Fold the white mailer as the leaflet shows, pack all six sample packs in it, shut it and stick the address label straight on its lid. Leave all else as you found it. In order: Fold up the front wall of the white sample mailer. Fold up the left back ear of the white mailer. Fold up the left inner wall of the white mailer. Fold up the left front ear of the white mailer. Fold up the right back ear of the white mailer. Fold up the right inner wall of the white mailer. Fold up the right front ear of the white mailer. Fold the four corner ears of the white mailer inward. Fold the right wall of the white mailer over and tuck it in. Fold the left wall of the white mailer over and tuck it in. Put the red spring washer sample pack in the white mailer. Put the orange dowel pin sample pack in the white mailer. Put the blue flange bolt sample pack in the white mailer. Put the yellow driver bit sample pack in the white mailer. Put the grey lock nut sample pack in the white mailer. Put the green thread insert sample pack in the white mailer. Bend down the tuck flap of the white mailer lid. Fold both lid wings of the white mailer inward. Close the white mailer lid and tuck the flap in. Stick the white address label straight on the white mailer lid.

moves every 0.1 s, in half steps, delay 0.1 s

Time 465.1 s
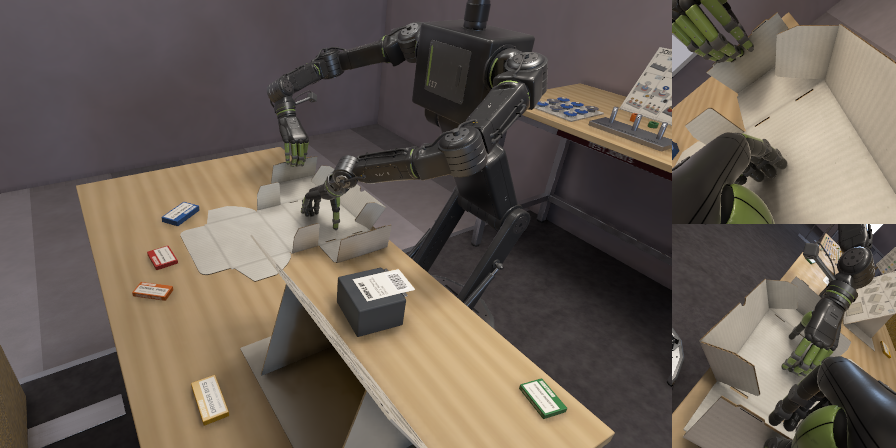C532 R470656586501600498547498412024t515524625i521563626m504563624r488562622l472566610e491600671 L491677539499600500563501422080t514503624i521406626m504408624r488405622l472405607e567600485

Rt500495499i500509499r500510500l500508499
Rt500503500i500500499
Rm500501500l500502500
hold
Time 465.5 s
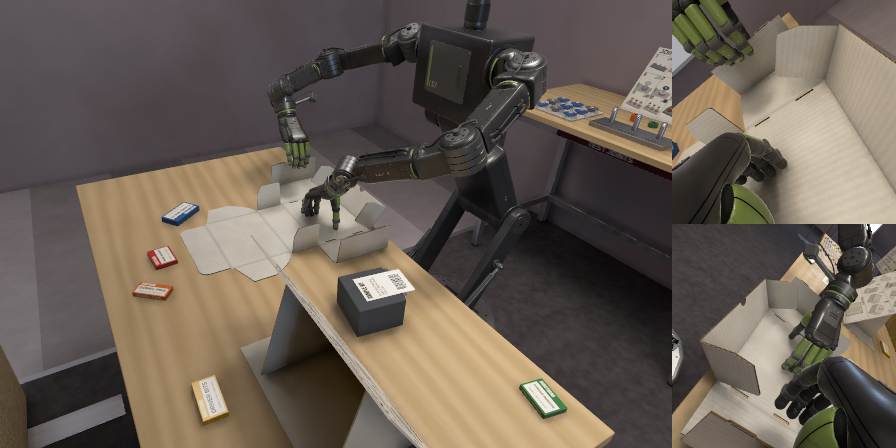C532 R470656586501600498547498412035t515521624i521571625m504571625r488571622l472574609e491600671 L491677539499600500563501422080t514503624i521406626m504408624r488405622l472405607e567600485

hold
R503488497497502497500
R505472491494502496500
R500460485496500500500
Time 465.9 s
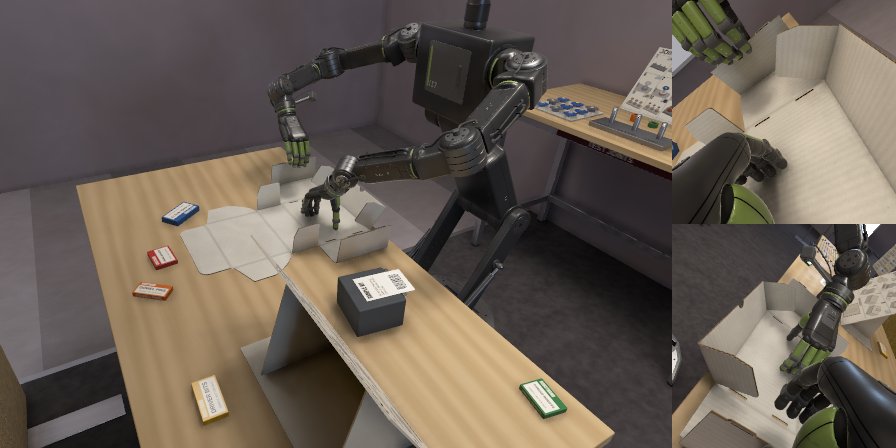C532 R470653585503600496546495412034t515522624i521571625m504571625r488571622l472574609e491600672 L491677539499600500563501422080t514503624i521407626m504408624r488405622l472405607e567600485

R491458480499500503500
R475468459498500505500
R456486437500500509500
R446498421499500512500
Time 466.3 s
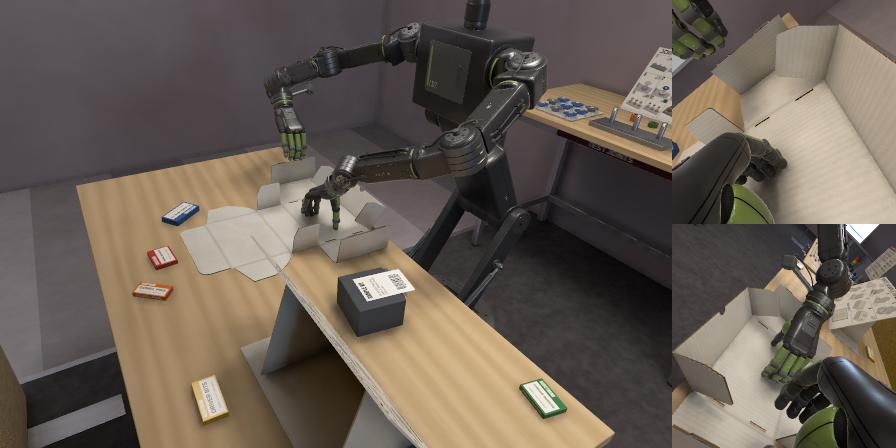C532 R464647577499600495547496412034t515522624i521571625m504571625r488571622l472574609e488600664 L491677539499600500563501422080t514503624i521407626m504408624r488405622l472405607e567600486

R444502416498500514500
R446508419498502514500e482498416
R448514425499502512500
R460524446500500509500
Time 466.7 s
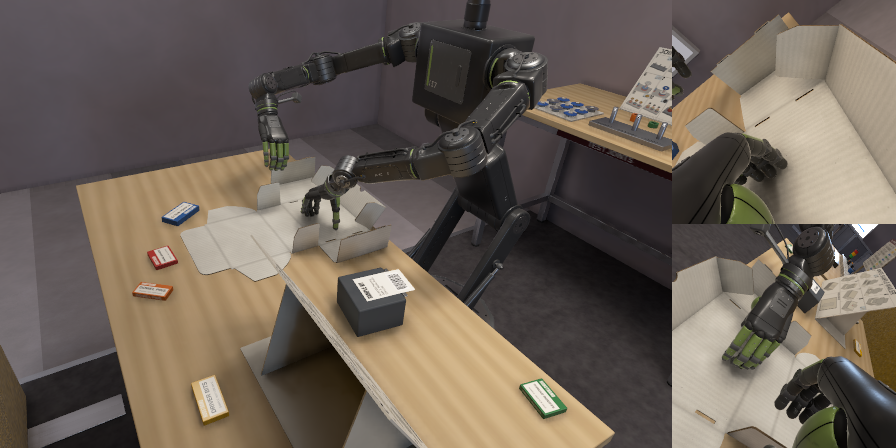C532 R454649562491599494546499411034t515522624i521571625m504571625r488571622l472574609e484600650 L491677539499600500563501422080t515503624i521406626m504408624r488405622l472405607e567600486

R479534472
R493530494
R498514501
hold
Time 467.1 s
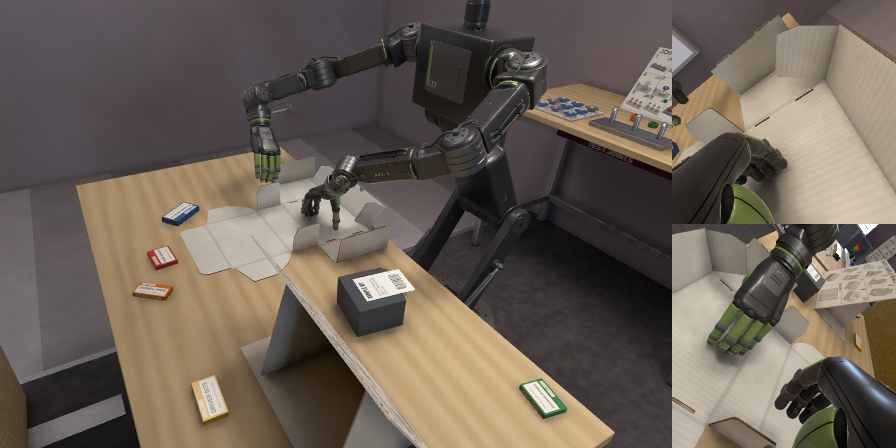C532 R450655557489599494547500412034t515522624i521571625m504571625r488571622l472574609e484602640 L491677539499600500563501422080t515503624i521406626m504408624r488405622l472405607e566600486

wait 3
R502498499
hold
R502498499
R502498499
hold
hold
R498520496t500505500i500496500m500496500r500494500l500495500
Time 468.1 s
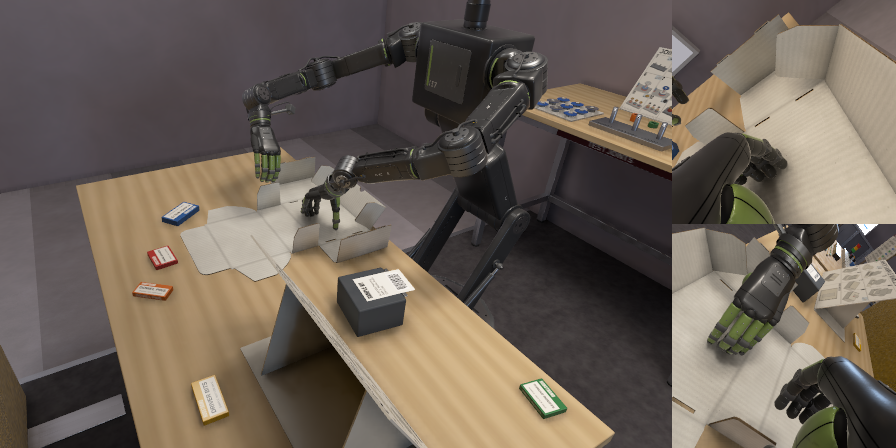C532 R450654557488599494547500412034t515522624i521571625m504571625r488571622l472574609e484602640 L491677539499600500563501422080t515503624i521406626m504408624r488405622l472405607e566600486

R495540494
R494548492t500505500m500496500r500495500l500495500
R494546492t500504500i500496500m500496500l500496500
R495542494t500504499i500499500m500499500
